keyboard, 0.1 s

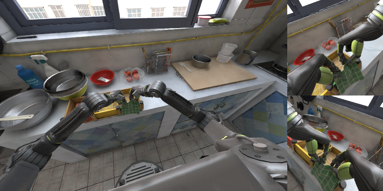R -68 475 389, -35 94 -6, -52 -14 84, 0, tips 19 43 123, 25 58 126, 6 57 125, -10 43 56, -22 41 51. L -125 480 372, 30 95 11, -3 13 -99, 0, tips 16 -35 126, 25 -49 125, 7 -50 126, -10 -43 56, -22 -42 51. Base. Head -15 48. Camera 599, 0 74 67, 100 0 0

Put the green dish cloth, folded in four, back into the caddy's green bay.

R> a1 f3 w7 L> a2 f3 w7
